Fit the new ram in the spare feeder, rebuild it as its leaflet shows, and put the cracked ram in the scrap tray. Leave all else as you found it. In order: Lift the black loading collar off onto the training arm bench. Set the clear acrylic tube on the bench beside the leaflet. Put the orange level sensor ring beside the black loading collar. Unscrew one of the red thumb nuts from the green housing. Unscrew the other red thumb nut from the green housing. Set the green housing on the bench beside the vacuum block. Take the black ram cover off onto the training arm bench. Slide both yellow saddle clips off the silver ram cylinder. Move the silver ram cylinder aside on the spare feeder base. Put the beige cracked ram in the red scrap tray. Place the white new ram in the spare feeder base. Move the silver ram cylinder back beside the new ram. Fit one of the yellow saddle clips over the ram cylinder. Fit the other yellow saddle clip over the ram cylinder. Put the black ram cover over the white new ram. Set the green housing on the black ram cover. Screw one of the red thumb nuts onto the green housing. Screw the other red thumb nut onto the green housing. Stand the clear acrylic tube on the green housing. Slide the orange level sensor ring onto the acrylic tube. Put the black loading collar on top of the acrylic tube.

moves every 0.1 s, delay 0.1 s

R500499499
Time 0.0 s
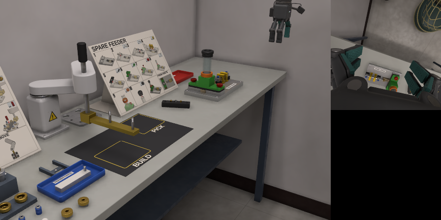C522 R620582650500600500450500414112e650460553

B503500500
B512500499
B524500498
R497502502 B535500497
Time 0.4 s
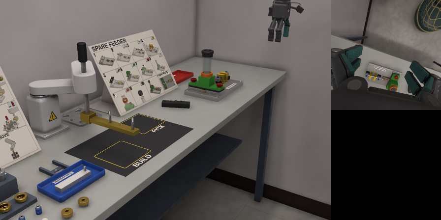C522 R618582652500600500450500414112e648460554

B545500497
B554500496
B560500496
B564500495
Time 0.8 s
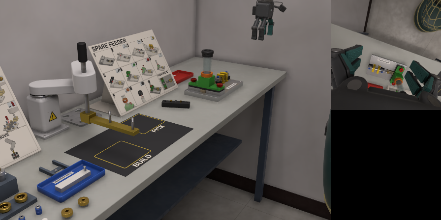C522 R602582663500600500449500414112e633460564

B566500495
B564500495
B560500496
B555500496
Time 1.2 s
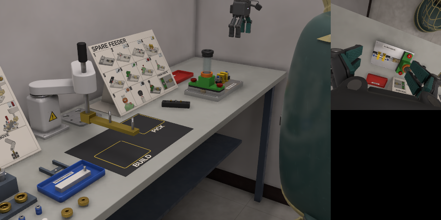C522 R580582678500600500448500415112e611460578

B547500496
B537500497
B526500498
B514500499
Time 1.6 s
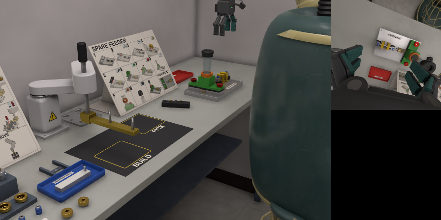C522 R567583689500600499447500415112e595460589

hold
hold
hold
hold
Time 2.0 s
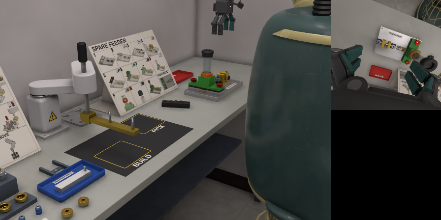C522 R566582689500600500447500415112e592460591

hold
hold
R499499498500501500460
R494499492500508500460
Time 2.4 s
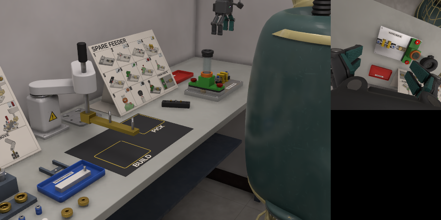C522 R565582689500600500447500415112e592460591

R488500484500517500460
R481500472500527500471
R475500463500536500500
R473502460500540500500
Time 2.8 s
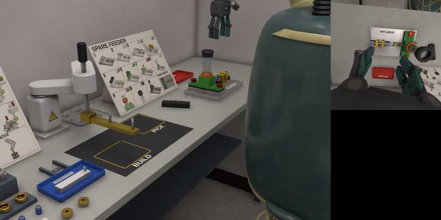C522 R559583681500600499423499436067e584459584

R473504459500541500500
R474503461500541500500e447507455
R476501463499538500500
R479500471499529500500
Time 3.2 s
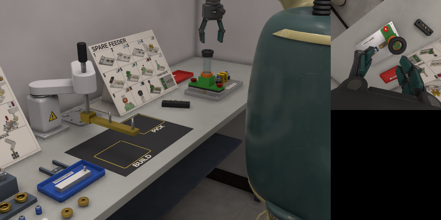C522 R548584663500600500400500492067e562460565

R486500481500519500500
R494501491499510500500
R498500497499503500500
hold
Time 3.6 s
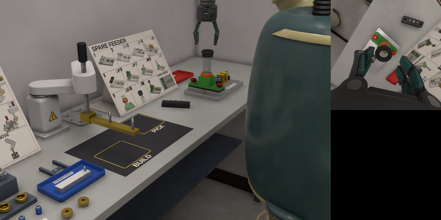C522 R543584656500600500402500518067e551463554

R500500500
R501501500
R503505499
R505511499
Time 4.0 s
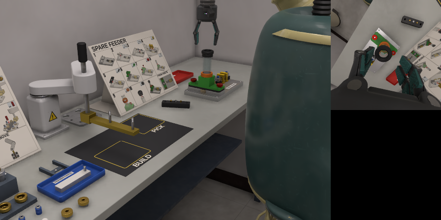C522 R543585656500600500402500517067e551463555

R505518498
R504522499
R503519499
R501513499
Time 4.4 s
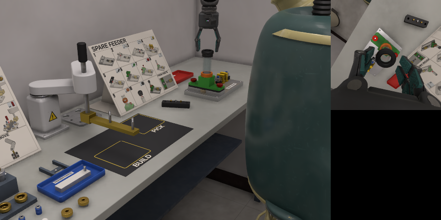C522 R545593656500600499402500517067e551464558

R500506499
hold
hold
R499499499
R499498498500500500472
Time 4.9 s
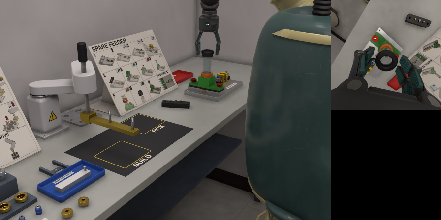C522 R546595656500600500401500517067e551464560

hold
hold
hold
R499498500
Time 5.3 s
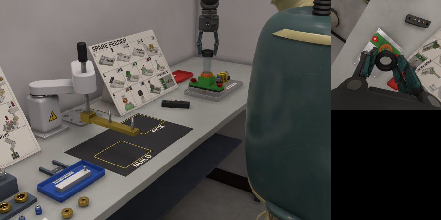C522 R545595655500600499401500517050e551464560

R498489499e498499492
R496480496
R490480483
R483487470
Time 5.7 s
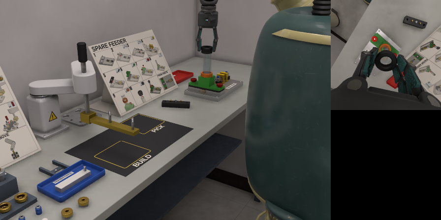C522 R544589654500600500402500517050e550464556

R478505463
R477522462
R477531463e497500489
R478531463e502498493
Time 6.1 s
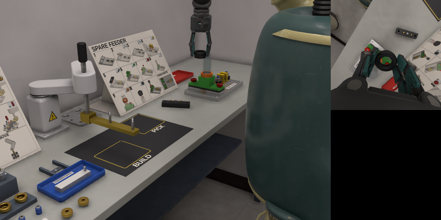C522 R535594638500600500401500517050e547463544

R478530461e506496498
R476530460e501500497
R475531462e498501500
R476532463e497503504
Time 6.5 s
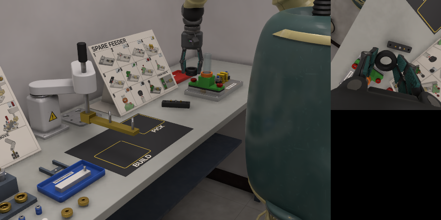C522 R525608622500600500402500517050e547463541

R477532463e493505503
R478532463e494505507
R478533463e491507507
R481534467
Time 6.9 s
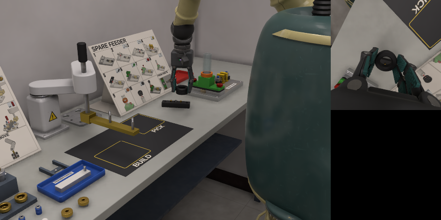C522 R515622605500600500401500517050e544465542

R488536478
R494536490
R498529499
R500518501
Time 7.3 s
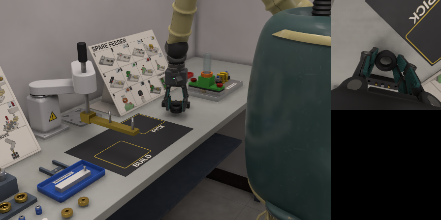C522 R511637597500600499401500517050e536472547

R501506500
hold
R500501500
hold
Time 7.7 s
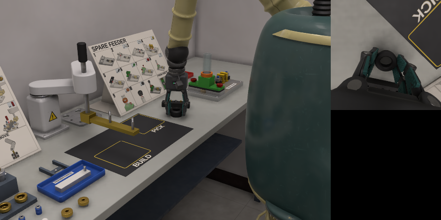C522 R511640597500600499401500517050e535474551

R500501500501500500517
hold
R500500500500500500500
hold
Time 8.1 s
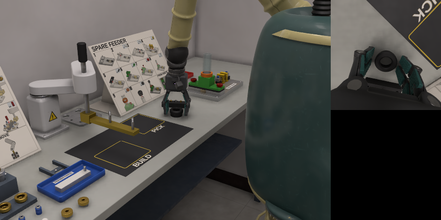C522 R511640597500600500401500517067e534474551

R500497501
R500489501
R500477501
R504462505
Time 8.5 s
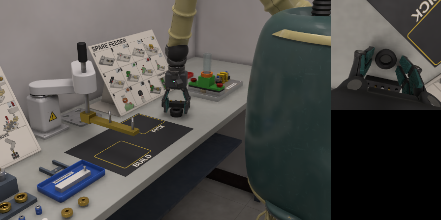C522 R511637598500600500402500517067e535473550

R508452511e528475479
R514453520e534475494
R519460530500500500486e531480503
R522466537e524486508
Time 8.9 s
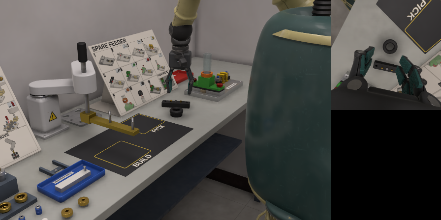C522 R515618604500600500402500517067e547463543

R523469540e520489511
R524470541e519492512
R525471542
R526471542
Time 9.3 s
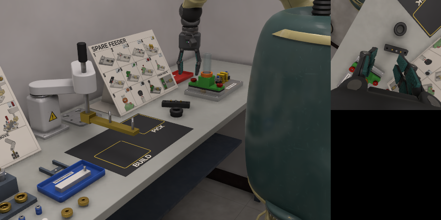C522 R525604622499600500401499517053e557458548

R525471542
R524471541
R524473541
R525480541
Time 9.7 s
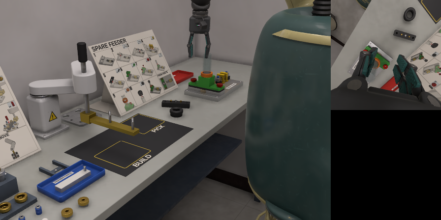C522 R536592640499600500401499517053e566455554

R525492540
R518518529
R510540516
R503541506
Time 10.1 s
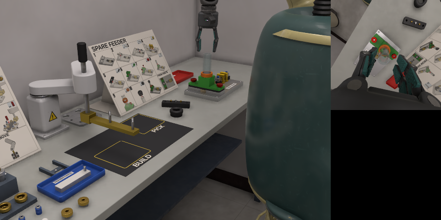C522 R545593655499600499401500517053e571456566

R501529500
R501514497
hold
hold
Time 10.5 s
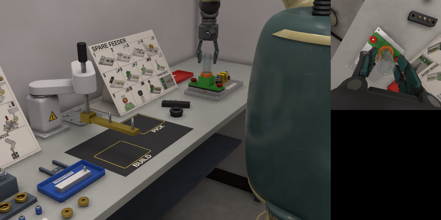C522 R545604655500600500402500517053e569460575

R499500500
hold
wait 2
R499499500
hold
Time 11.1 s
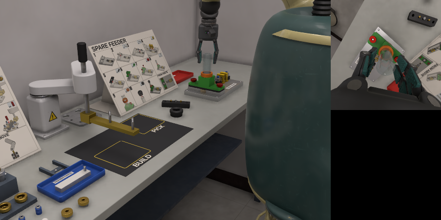C522 R545604655500600500401500517053e569460574

hold
R500500499
hold
R500500499500500500471
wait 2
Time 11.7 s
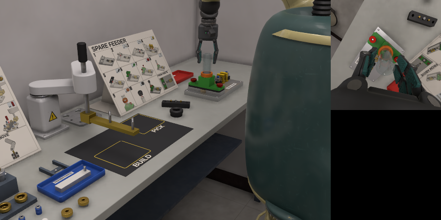C522 R545604655500600500401500517049e568460574

hold
hold
hold
R500493500
R500482500
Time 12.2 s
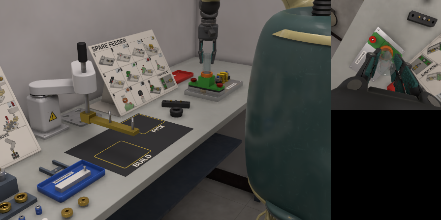C522 R545604655500600500401500517035e568460574

R499467499
R499455499
R495448498
R488448496
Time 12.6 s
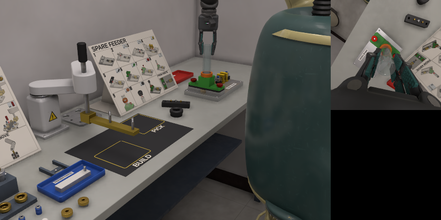C522 R545591655500600500401500517035e571456567

R477466493
R462496491
R454520489
R453529489
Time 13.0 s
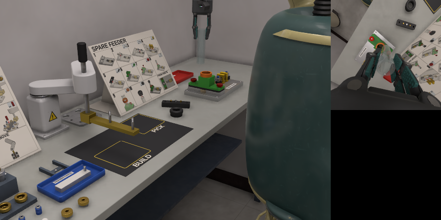C522 R535578652500600500402500517035e569454558

R456531487e467517503
R458532487
R458535488
R458537488
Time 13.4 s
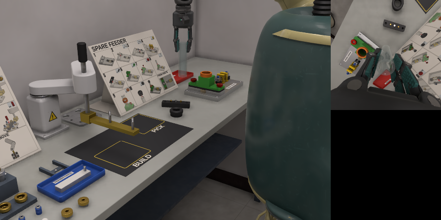C522 R516591647500600500401500517035e554462559

R467538491
R481539495
R493535498
R499524500
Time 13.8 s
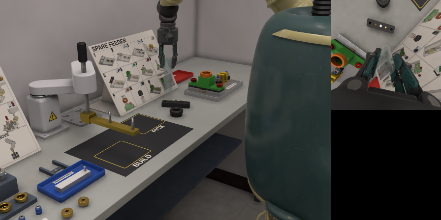C522 R502608643501600500401501517035e543471562

R500512500
R500504499
hold
hold
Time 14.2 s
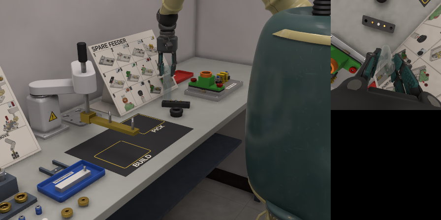C522 R502614643500600500402500517035e541473566

hold
hold
R500503499499500500519
hold
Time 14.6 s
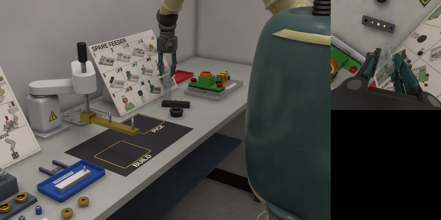C522 R502614643500600500402500517035e541473566

R500503500
hold
R500497499
R500490500
